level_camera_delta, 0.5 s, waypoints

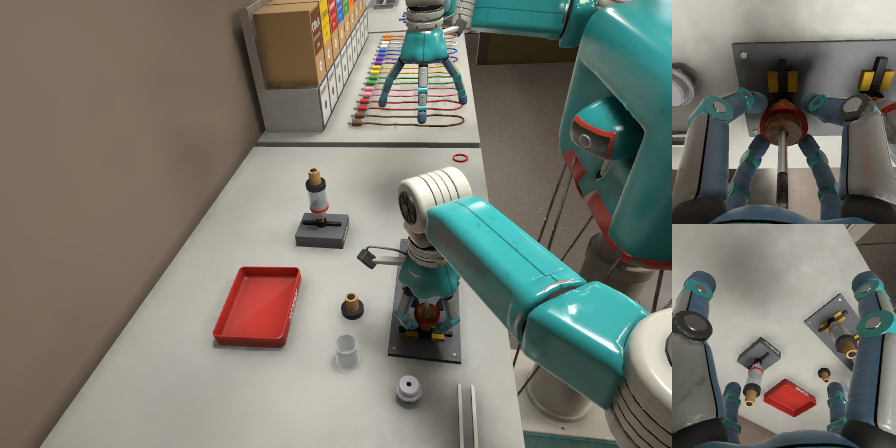R 129 308 726, 0 100 0, -16 0 -99, 126, tips 0 -73 123, 72 0 123, 0 72 123, -72 0 123. L 88 507 394, 0 100 0, -54 0 84, 42, tips 0 28 123, 27 0 123, 0 -27 123, -27 0 123. Base. Camera 564, -6 63 78, 99 10 0

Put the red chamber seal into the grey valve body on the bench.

L500496500500500500507t500503500i503500500m500497500r498500500 B500500500
